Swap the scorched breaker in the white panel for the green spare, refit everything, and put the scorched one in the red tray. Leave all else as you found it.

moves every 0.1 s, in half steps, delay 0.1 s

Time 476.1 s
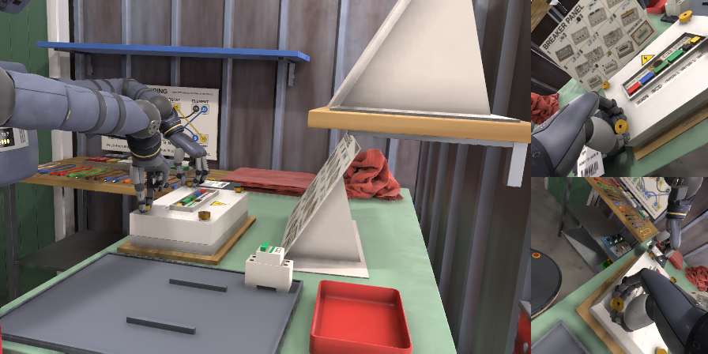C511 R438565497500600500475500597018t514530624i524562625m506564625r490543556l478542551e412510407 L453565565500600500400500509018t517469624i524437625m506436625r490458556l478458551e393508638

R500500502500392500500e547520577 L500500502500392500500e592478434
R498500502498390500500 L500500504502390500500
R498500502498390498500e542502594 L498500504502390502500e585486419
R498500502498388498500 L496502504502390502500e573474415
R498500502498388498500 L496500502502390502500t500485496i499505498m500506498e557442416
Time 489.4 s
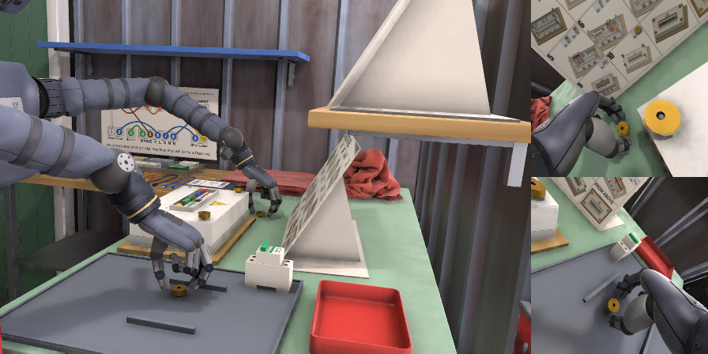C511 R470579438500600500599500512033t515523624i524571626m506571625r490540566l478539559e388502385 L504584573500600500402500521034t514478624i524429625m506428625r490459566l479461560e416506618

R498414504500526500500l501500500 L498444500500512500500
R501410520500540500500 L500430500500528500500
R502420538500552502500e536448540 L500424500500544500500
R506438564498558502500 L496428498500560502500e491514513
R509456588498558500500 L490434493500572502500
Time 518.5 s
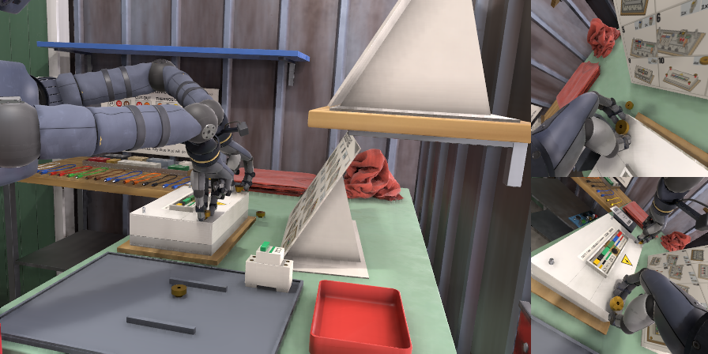C511 R473565490500600499535501594033t515523624i524571626m506572625r490542558l478541553e413516409 L488565557499600500423500436032t515477624i524430625m506429625r490458558l478459553e423494605

R498500500502580498500l501498505 L500500500498580498500r500502506
R500498500502578498500r501498504l500500503e492448492 L502498500498576500500r500501505l500500503e461506558
R498498500502576500500 L500498500498574500500l500500502
R498498502502574500500l500500502 L500498500498574500500l500500502
R500500502502574500500r500500502l501499502e516480527 L500500502498574500500r500500501e470504536
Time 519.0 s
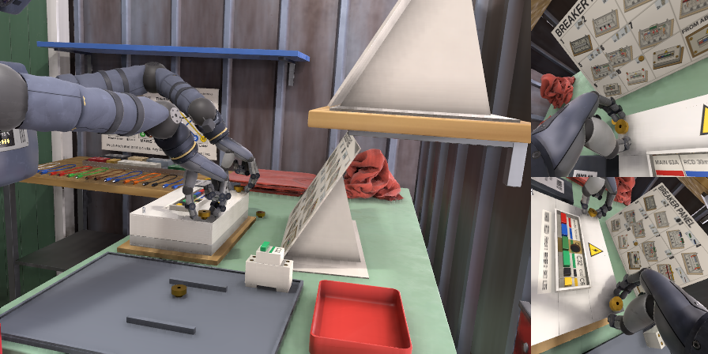C511 R473565490500600500587500549034t515522624i524571626m506572625r491539564l478540558e412506408 L487565557499600500400499502034t515477624i524429625m507428625r490460565l478460559e414497619

R502500500500576500500r499501502 L502500502498574500500r500500501
R500498500500576500500 L502500502498574498500
R500500502500572500500 L502500502498572498500
R500500502500570500500e525490553 L502500502498568500500
R500500500500570500500 L502498500500570500500e506552504
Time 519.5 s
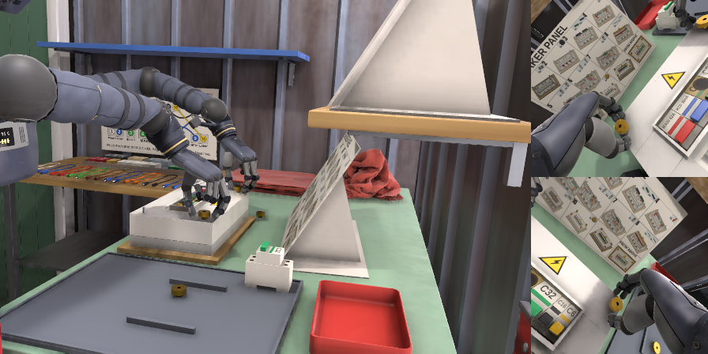C511 R473565490500600501599500484034t515522624i524571626m506572625r490540566l479539560e418503419 L488565557500600500422500563034t515477624i524429625m507428625r490460566l478460559e410501624

R500500500500576500500 L500500500500576500500e516574495
R500502500500584502500 L500500500500584500500e525582482
R500502502500592502500 L500500500500592500500
R500502502500600502500e523514587 L500502500500602500500
R498502500500606502500t500505500i500494500m500495500e516490593 L500500498498608500500t500492500i500504500m500508500
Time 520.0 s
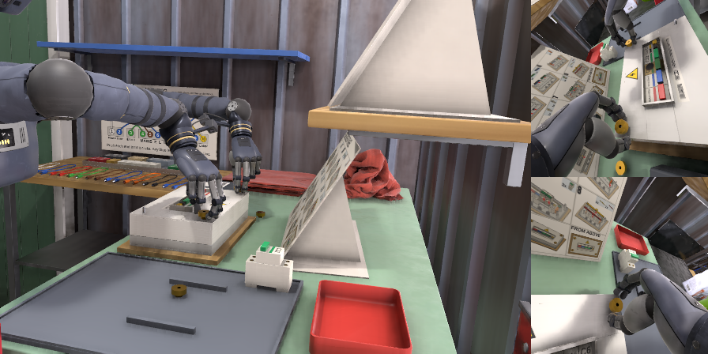C511 R473565490501600501558500418034t515522624i524571626m506572625r490540566l479539560e424505438 L488565558500600500491500600034t515477624i524429625m507428625r490460566l478460559e418517617

R498502498500610502500e508474598 L500500498500610500500t500491500m500510500
R498498500500586500500t500505500i499494500m500494500e503478576 L500498498500586500500t500496500i500504500m500504500
R498498502500542500500t500505500i499495500m500494500 L500498498500544500500i500505500
Rt500505500i500496500 Lt499501500
R498500498t500502499i500498499m500498499 Lt499500500i500499500m499500500
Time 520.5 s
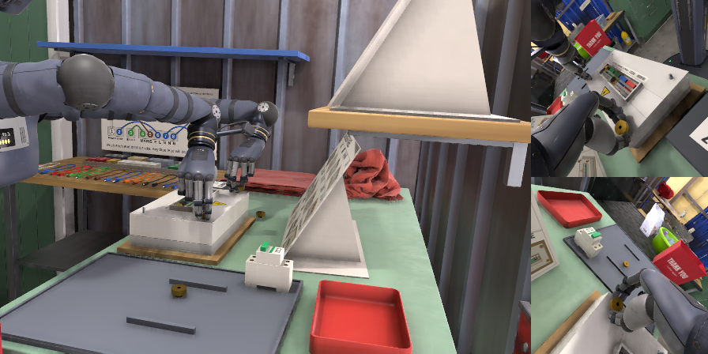C511 R473565490500600500502500400021t515528625i524564626m506564626r490540566l479539560e425501453 L487566557500600499548501588023t516473624i524436625m507434625r490460566l478460559e428518600

Rt501508497i499496498m500497497r500501498l500500498 Lt500493498i500501499m499503499r500500499l500500499
Rt501514496i499493498m500494497r500500497 Lt501487497i499503499m500506498r500500497l500500497
Rt500511497i499495498m500496498l501500497 Lt501484495i499506498m500507497l501500497
R500500500i499495499r500500497 Lt500488497i499504499m500505498r500500497
Rr500500497l501501497 Lt500488497m500506498r500500497l501499498
